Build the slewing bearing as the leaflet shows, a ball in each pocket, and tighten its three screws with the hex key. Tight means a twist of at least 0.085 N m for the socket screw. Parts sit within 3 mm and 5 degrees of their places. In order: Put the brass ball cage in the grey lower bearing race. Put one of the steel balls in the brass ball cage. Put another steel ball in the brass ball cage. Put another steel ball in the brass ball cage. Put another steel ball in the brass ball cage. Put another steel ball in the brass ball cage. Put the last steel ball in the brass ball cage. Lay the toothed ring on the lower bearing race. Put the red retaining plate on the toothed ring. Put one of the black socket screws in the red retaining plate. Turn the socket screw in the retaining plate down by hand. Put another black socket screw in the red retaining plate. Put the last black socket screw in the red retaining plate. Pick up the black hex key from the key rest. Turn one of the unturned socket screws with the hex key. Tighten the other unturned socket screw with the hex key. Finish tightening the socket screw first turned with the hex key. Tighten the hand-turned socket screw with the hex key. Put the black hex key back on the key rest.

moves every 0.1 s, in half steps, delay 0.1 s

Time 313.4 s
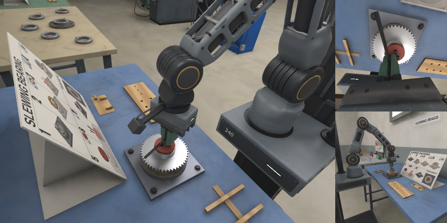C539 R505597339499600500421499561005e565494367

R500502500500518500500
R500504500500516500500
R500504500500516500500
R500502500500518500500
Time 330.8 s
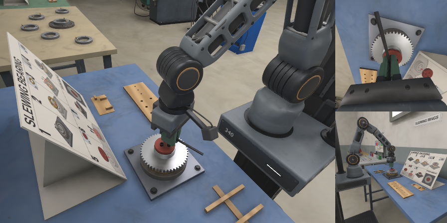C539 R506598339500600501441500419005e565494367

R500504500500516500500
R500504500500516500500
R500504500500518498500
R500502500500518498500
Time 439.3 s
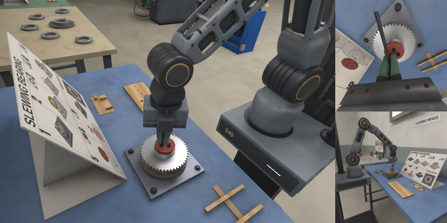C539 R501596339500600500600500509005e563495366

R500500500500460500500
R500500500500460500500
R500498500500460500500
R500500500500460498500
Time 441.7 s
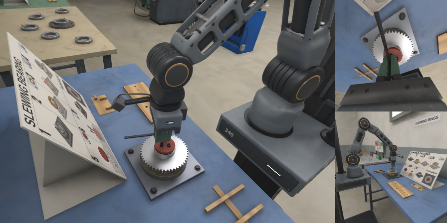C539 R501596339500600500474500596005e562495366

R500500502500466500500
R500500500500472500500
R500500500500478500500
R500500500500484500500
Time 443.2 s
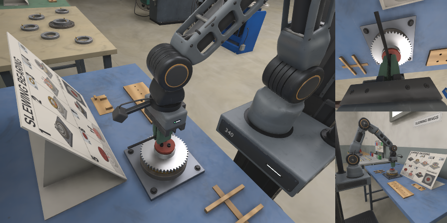C539 R501597339500600500445500584005e562495366

R500502500
R500504500
R500504500
hold
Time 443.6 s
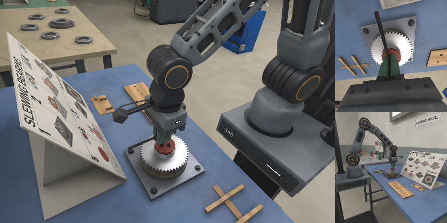C539 R501597339500600500445500584005e562495366

R500502500
R500504500
R500504500
hold
hold
hold
R500500500
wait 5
R500498500
R500496500
hold
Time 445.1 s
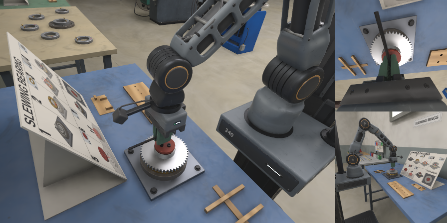C539 R501598339500600500445500584005e562495366

R500496500
hold
hold
hold
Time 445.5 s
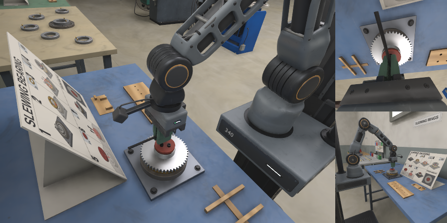C539 R501597339500600500445500584005e562495366

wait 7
R498502500
R498504500
R500506500
hold
R500504500
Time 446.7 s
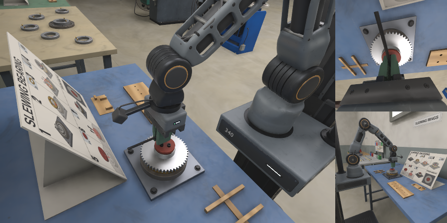C539 R500598339500600500445500584005e562495366

R500506500
hold
R500500500
hold
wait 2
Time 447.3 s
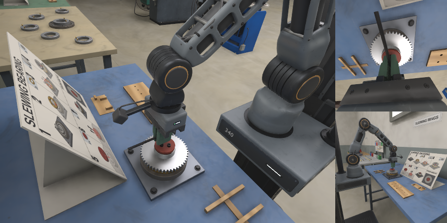C539 R501598339500600500445500584005e562495366

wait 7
R500502500
R500504500
hold
R500504500500504500500
R500504500500510500500
R500504500500514500500
R500504500500516500500
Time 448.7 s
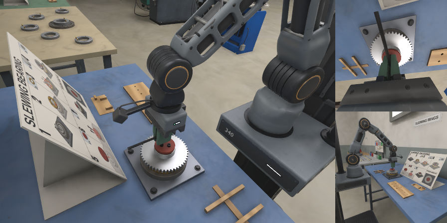C539 R501598339500600500448500585005e562495366

R500504500500518500500
R500504500500518500500
R500504500500518500500
R500504500500516500500
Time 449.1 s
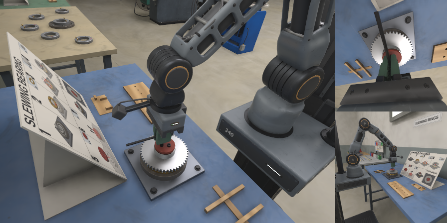C539 R501598339500600500459500591005e562495366

R500504500500516500500
R500504500500518500500
R500504500500518500500
R500502500500516500500
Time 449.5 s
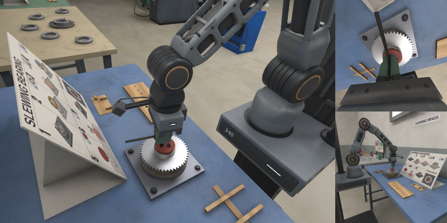C539 R501598339500600500470500595005e562495366

R500504500500516500500
R500504500500518500500
R500504500500518500500
R500504500500516500500
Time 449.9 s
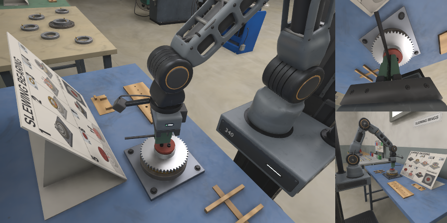C539 R501598339500600500482500598005e562495366

R498502500500516500500
R498504500500518500500
R500504500500518500500
R500502502500516500500
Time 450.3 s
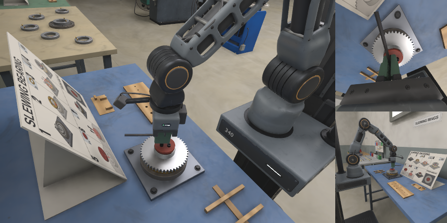C539 R501598339500600500494500600005e562495366

R500502502500516500500
R500502502500516500500
R500504502500518500500
R500504502500518500500
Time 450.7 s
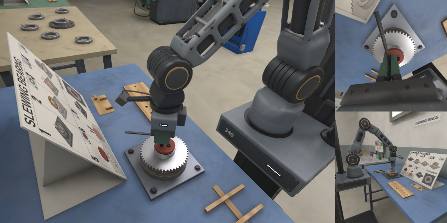C539 R501598339500600500506500600005e562495366

R500504500502516500500
R500504500502516500500
R500504502500518500500
R500502502500518500500
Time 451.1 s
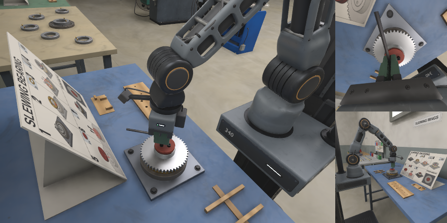C539 R501598339499600500518500598005e562495366

R500500500500492500500
hold
hold
hold
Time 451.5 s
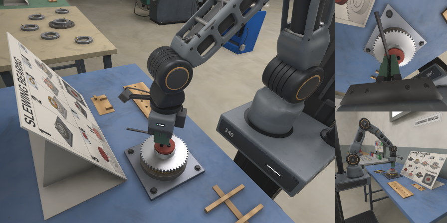C539 R501598339499600500518500598005e562495366

hold
hold
R500502500
R500504500
R500506500
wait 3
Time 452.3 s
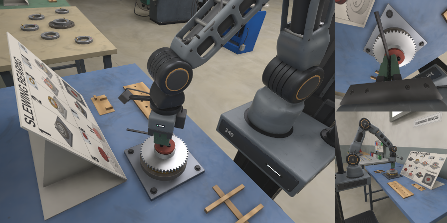C539 R501599339499600500518500598005e561496366

R500502500
R500504500
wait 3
R500506500
hold
R500508500
hold
R500508500500508500500
R500508500500522500500
R500508500500532500500
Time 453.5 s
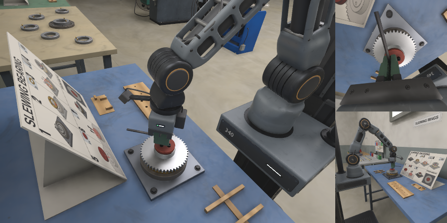C539 R501599339499600500520500598005e561496366

R500508500500536498500
R500506500500536498500
R500508502500536500500
R500508502500536500500
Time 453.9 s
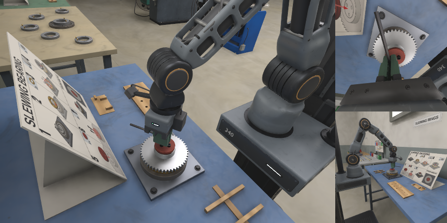C539 R501599339500600500543500590005e561496366

R500508502500536500500
R502508500502534500500
R502508500502536500500
R502508500500536500500
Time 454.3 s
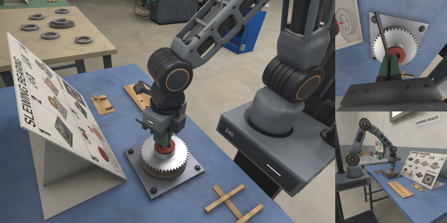C539 R501599339499600500564500577005e561495366

R500508500500536498500
R500508500500536498500
R500508502500536500500
R500508500500534500500
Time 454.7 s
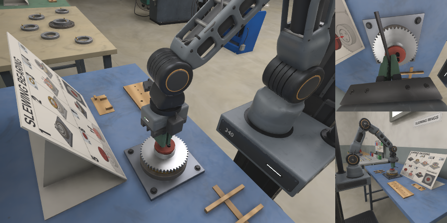C539 R501599339500600501581500558005e561496366

R500508502500534500500
R502508500500536500500
R502508500500536500500
R502508500500536500500
